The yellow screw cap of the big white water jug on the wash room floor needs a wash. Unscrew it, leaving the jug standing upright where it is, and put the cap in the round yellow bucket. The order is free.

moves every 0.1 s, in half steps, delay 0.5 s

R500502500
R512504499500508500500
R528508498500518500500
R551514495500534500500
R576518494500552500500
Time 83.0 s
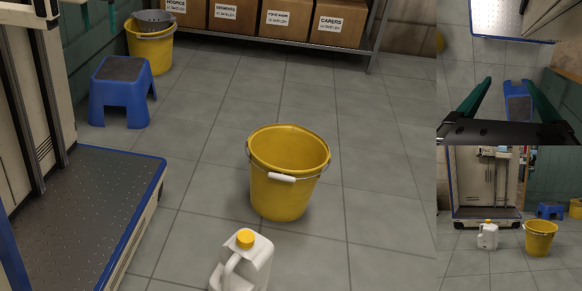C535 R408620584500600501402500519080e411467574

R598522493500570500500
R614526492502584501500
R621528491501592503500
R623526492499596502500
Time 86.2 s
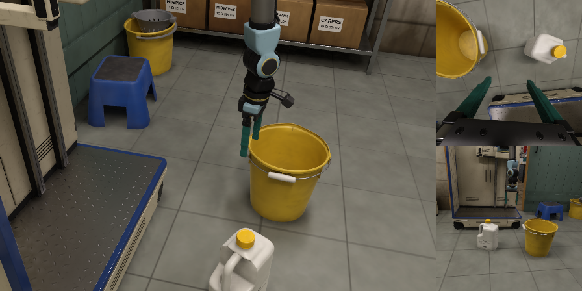C535 R531657469500600501444501417080e511506464

R494564413498590499500e471568444
R495564436500586500500
R495554458500570500500e487556481
R499540475498548499500e493538492
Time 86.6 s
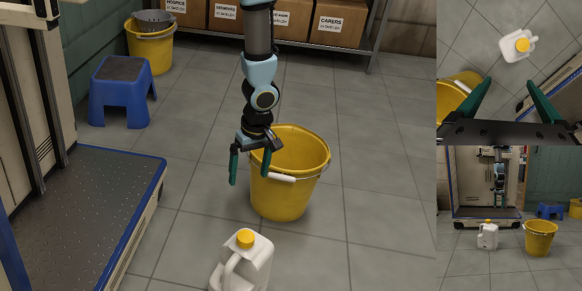C535 R529665443500600501403500475080e503515442

R501526489498526499500e498524499
R500512496500510500500e500512500
Re500502500
hold
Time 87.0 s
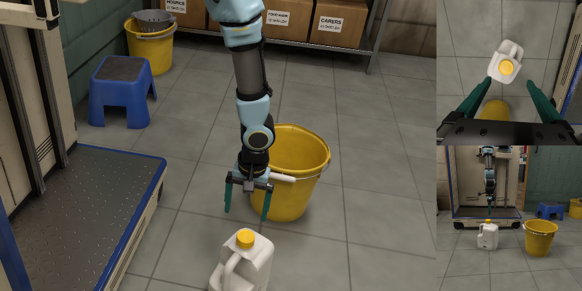C535 R528677428500600502407499537080e498530433

hold
hold
R500504500
R502506501
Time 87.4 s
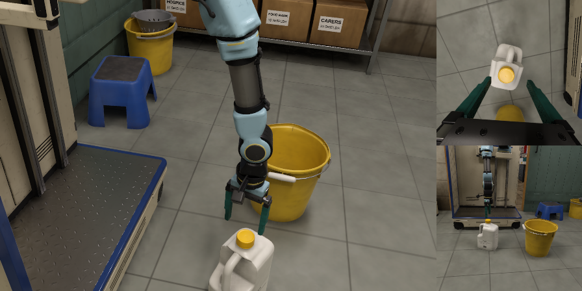C535 R528680426500600501412499548080e497533432

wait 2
R500504500500502500486
R503514499497506501500
R504524500497512501500e499524502
R506536501500520500500
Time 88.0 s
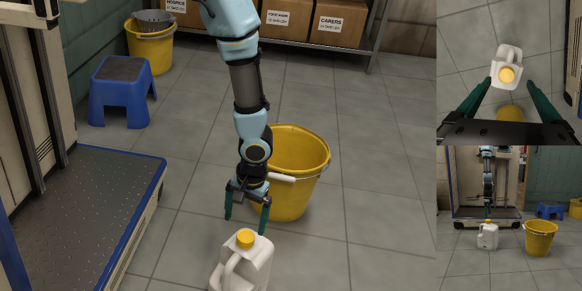C535 R528681426500600501412500548080e497533432

R508544497500530500500
R507544499497536501500
R503538499498538499500e498538508
R500528500500530500500
